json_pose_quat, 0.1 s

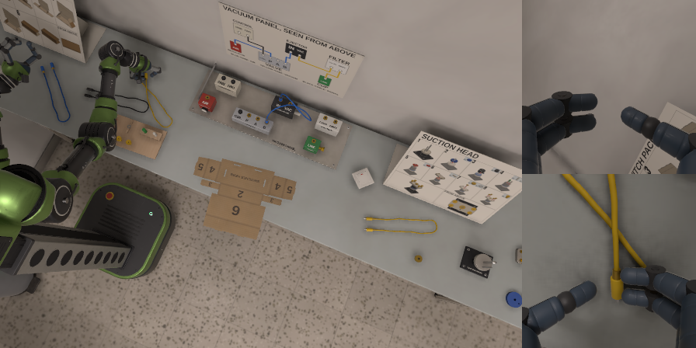R 694 -47 1, 4 2 -100, -51 86 0, 23, tips 0 -21 129, 12 19 131, -12 19 131. L 534 250 323, 84 -16 52, 46 -30 -84, 23, tips 0 20 130, 12 -19 130, -12 -19 131. Base. Camera 173 -803 1438, 21 8 -97, 39 -92 0
{"right": {"position": [0.694, -0.047, 0.001], "rotation": [0.025, -0.264, 0.964, 0.006], "gripper": 0.023, "thumb": [0.000, -0.021, 0.129], "index": [0.012, 0.019, 0.131], "middle": [-0.012, 0.019, 0.131]}, "left": {"position": [0.534, 0.250, 0.323], "rotation": [0.483, -0.352, 0.343, -0.725], "gripper": 0.023, "thumb": [0.000, 0.020, 0.130], "index": [0.012, -0.019, 0.130], "middle": [-0.012, -0.019, 0.131]}, "base": [0.000, 0.000, 0.000]}

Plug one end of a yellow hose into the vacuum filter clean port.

{"right": {"position": [0.700, -0.057, -0.005], "thumb": [0.000, -0.021, 0.130], "middle": [-0.012, 0.020, 0.130]}, "left": {"thumb": [0.000, 0.021, 0.129], "middle": [-0.012, -0.020, 0.130]}}
